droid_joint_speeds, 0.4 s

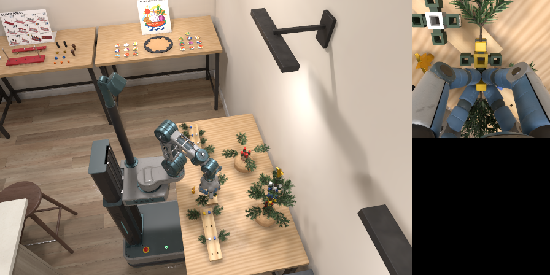R joints -4 44 -12 133 0 59 49, 414 -144 131, 0 0 -100, 2 -100 0, 13, tips 0 -14 156, 14 0 157, 0 18 157, -18 0 157. Torso joints 594. Base. Camera 303 -984 1665, 7 63 -77, 99 -12 -1

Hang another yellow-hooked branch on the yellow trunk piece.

[-0.01, -0.01, 0.05, 0.03, 0.00, -0.08, 0.02, 1.00, 0.000, 0.000, 0.000, 0.001, -0.003, 0.000, 0.000, 0.000, 0.000, 0.000, 0.000, 0.000, 0.000, 0.000, 0.000, 0.000]
